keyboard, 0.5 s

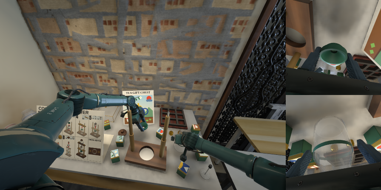R 240 609 414, 11 82 56, -98 0 19, 108. L 3 572 500, 41 91 -10, 23 0 97, 58. Base. Head 27 33. Camera 676, 0 55 84, 100 0 0

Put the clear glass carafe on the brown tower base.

R> x38 L> x5
